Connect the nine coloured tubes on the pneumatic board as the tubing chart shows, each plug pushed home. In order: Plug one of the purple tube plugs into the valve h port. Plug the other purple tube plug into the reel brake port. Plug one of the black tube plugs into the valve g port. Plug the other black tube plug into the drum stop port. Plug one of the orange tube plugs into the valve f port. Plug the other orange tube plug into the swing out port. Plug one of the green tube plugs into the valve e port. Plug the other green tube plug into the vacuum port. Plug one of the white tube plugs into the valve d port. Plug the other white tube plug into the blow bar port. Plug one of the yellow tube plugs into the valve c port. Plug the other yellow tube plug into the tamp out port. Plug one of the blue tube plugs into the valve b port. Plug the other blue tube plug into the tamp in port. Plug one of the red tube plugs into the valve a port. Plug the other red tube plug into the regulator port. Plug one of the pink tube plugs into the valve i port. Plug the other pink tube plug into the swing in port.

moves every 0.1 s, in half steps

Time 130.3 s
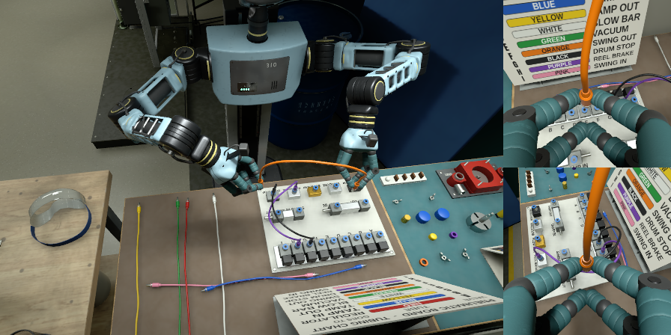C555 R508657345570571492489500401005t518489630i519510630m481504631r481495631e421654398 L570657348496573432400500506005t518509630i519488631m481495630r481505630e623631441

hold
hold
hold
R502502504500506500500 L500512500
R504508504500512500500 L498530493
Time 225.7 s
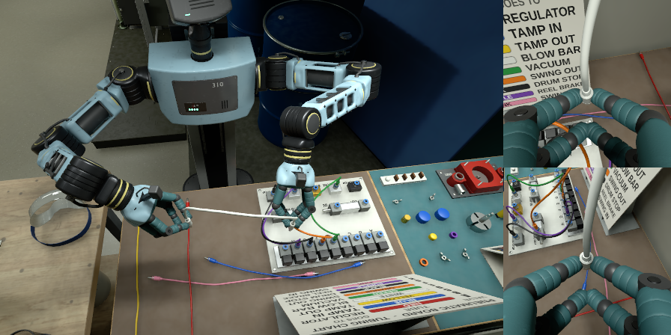C555 R466657320570571493489501401006t519489630i519510630m481505631r481495631e381656371 L529657322495573432400500506005t519510630i519489631m481496630r481505630e582632416

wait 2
R500498503
hold
B499503500
B497511500
B493523500
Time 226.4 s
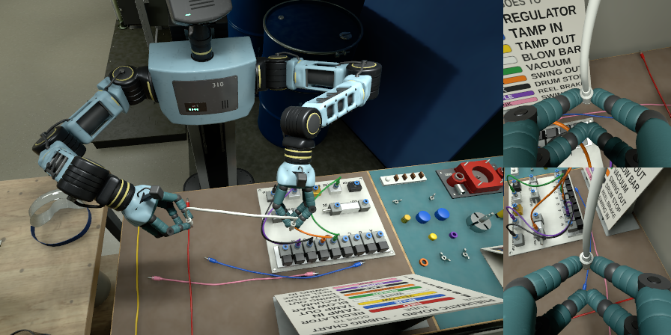C555 R467657320570571493489501401006t519489630i519510630m481505631r481495631e383656372 L530657323496573432400500506005t519510630i519489631m481496630r481505630e584632417

B490536500
L512498508 B486547500
B484555500
B482561500
Lt499479489i501537472 B482564500
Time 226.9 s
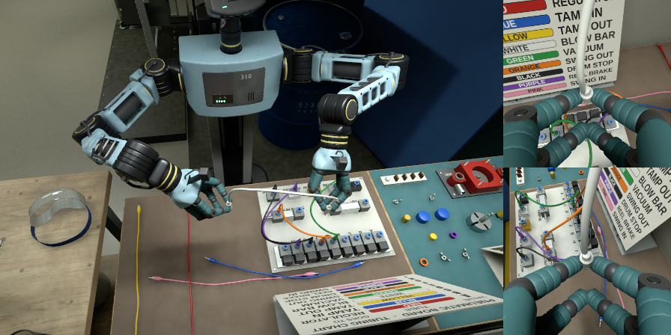C555 R491657331570571493489500401006t519489630i519510630m481505631r481495631e406656383 L554657334495573432400500506005t519510630i519489631m481496630r481505630e607632428

B481564500
B482561500
Rt499509496i501485493 Li501537473 B484556500
Ri501485493 B486548500
Ri501485493 B489538500
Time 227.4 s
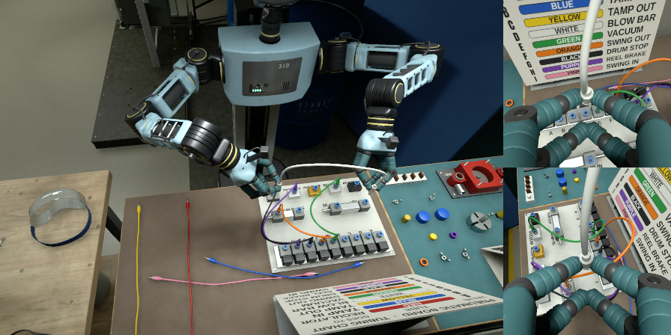C555 R521657345570571493489500401006t518489630i519510630m481505631r481495631e434656397 L583657348495573432400499506005t518510630i519489631m481496630r481505630e635632441

R492500500499500499500i501485493 B492527500
Ri501485493 B496514500
Ri501485493
Ri501485493
Ri501485493
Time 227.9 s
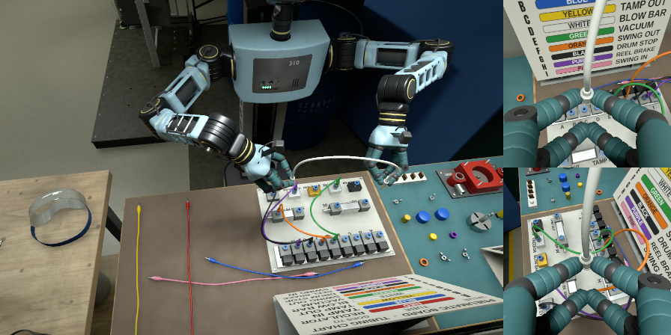C555 R526657348570571492489500401005t518489630i519510630m481505631r481495631e441656400 L589657351495573432400500506005t518510630i519489631m481496630r481505630e642632444

Ri501485493
hold
hold
hold
hold
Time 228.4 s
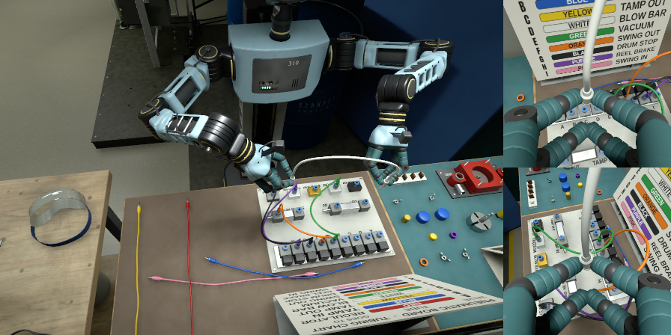C555 R527657348570571492489500401005t518489630i519510630m481505631r481495631e441656400 L589657351495573432400500506005t518510630i519489631m481496630r481505630e642632444

R499502504500506500500 L497516497
R503506506500514500500 L497536492499500499500
R506512508500526500500 L493570480
R507516510500536500500 L490598469498500496500
R507522510500544500500 L487622461497500494500
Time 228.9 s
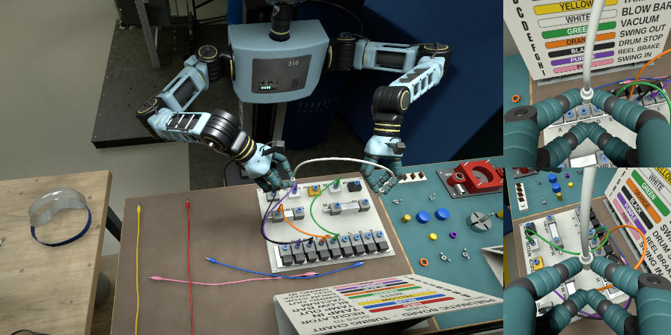C555 R527659349569571484478500403005t518489630i519510630m481505631r481495631e438656401 L589666348496573432400500506005t518510630i519489631m481496630r481505630e642635442

R509524511500550500500t500510496i501483492m500481490r500518490 L484634458497498494500
R509524511500550500500t500513494i501480489m500478486r500521487 L481634461496498496500e477542457
R510522512499548499500t500515493i501476487m500475484r500525485 L477626468496500496500e474538460
R509518511499538499500t500517492i501474484m500472481r500528482 L471608479
R507512510499528499500t501519490i501471481m500469478r500530478 L467590486
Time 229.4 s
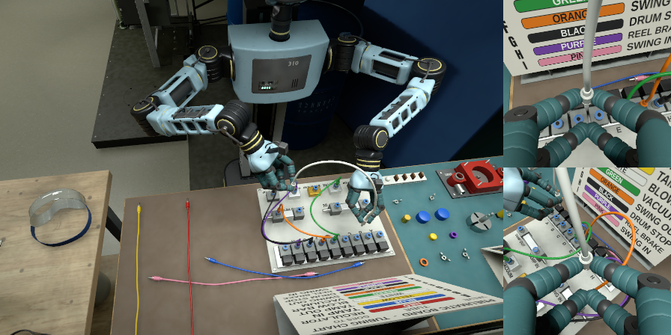C555 R529664350560571462447500415004t518489630i519510630m481505631r481495631e434657403 L585692340499572431400504505005t518510630i519489631m481496630r481505630e637643434

R506506505500516500500t501521488i501468478m500466474r500533475 L467566494
Rt500516492i501475485m500473482r500526482 L476544497
R500500503t500510496i501483492m500481489r500518490 L486524501
Rt500508497i501486493m500483491r500516492
Ri501486493
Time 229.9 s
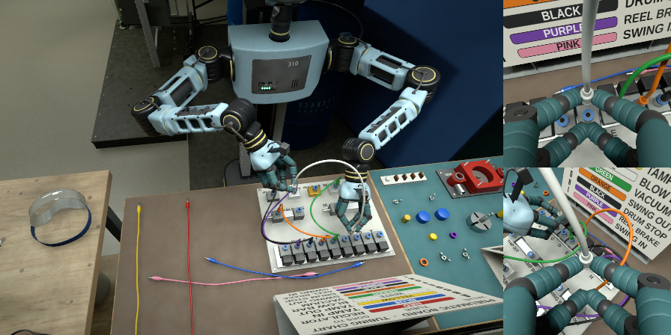C555 R529665350557571458441500419005t519489630i519510630m481505631r481495631e435657403 L580701339499572430400504506005t518510630i519489631m481496630r481505630e634647430

Ri501486493r500516491
hold
hold
L502514504
L503530506
L503544506
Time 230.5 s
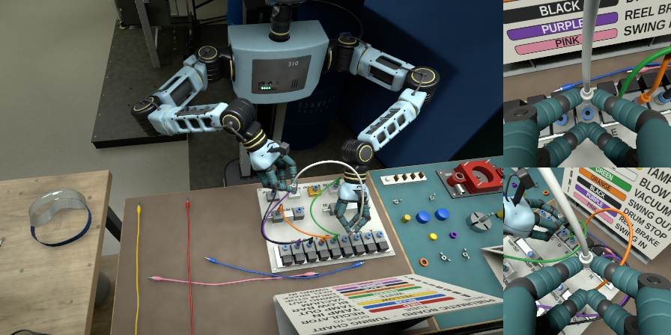C555 R529665350557571458441500419005t519489630i519510630m481505631r481495631e435657403 L581704339499572430400504506005t518510630i519489631m481496630r481505630e634647430

L502548504
L500544503
L500540503
L500532503
L500526503
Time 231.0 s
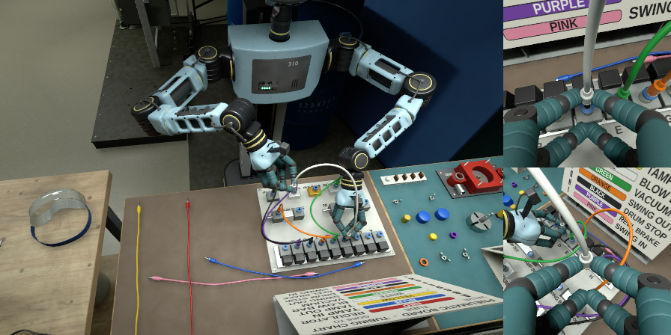C555 R529665350557571458441500419005t519489630i519510630m481505631r481495631e435657403 L581712339499572430400504506005t518510630i519489631m481496630r481505630e634652430

L500516503
hold
hold
hold
L501498499
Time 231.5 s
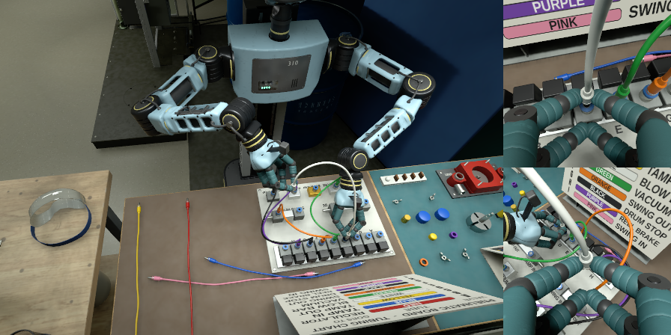C555 R529665350557571458441500419005t519489630i519510630m481505631r481495631e435657403 L581713339499571429400504506004t518510630i519489631m481496630r481505630e634653429

L501486499
L501462499
R500498503499502499500 L503442500
L500436503
L499448504e499472501
